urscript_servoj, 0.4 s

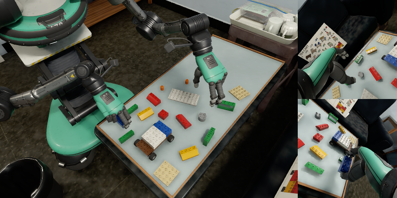R joints 24 17 -58 123 -22 -87 53, 397 20 86, 0 0 -100, 100 7 0, 57, tips 15 13 125, 24 85 125, 7 85 125, -10 42 57, -22 42 51. L joints 34 28 -2 114 32 -83 2, 587 262 186, 0 0 -100, -98 22 0, 78, tips 15 0 124, 23 -94 125, 6 -93 126, -10 -40 66, -22 -40 59. Torso joints 58. Camera 837 -145 699, -54 38 -76, 65 76 -8
servoj([0.4130, 0.2919, -1.0071, 2.1533, -0.3808, -1.5243, 0.9316]) # right
rq_move(103) # right
set_thumb([0.015, 0.013, 0.125]) # right
set_index([0.024, 0.085, 0.125]) # right
set_middle([0.007, 0.085, 0.125]) # right
set_ring([-0.010, 0.042, 0.057]) # right
set_little([-0.022, 0.042, 0.051]) # right
servoj([0.5879, 0.4951, -0.0324, 1.9928, 0.5527, -1.4457, 0.0313]) # left
rq_move(47) # left
set_thumb([0.015, 0.000, 0.124]) # left
set_index([0.023, -0.094, 0.125]) # left
set_middle([0.006, -0.093, 0.126]) # left
set_ring([-0.010, -0.040, 0.066]) # left
set_little([-0.022, -0.040, 0.059]) # left
set_torso([0.058])

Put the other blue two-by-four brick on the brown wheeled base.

servoj([0.6625, 0.2151, -0.8991, 1.9287, -0.1604, -1.4874, 0.8569]) # right
rq_move(142) # right
set_thumb([0.019, 0.052, 0.114]) # right
set_index([0.023, 0.064, 0.123]) # right
set_middle([0.006, 0.064, 0.120]) # right
set_ring([-0.010, 0.042, 0.056]) # right
rq_move(48) # left
set_middle([0.006, -0.094, 0.126]) # left
set_little([-0.021, -0.039, 0.059]) # left
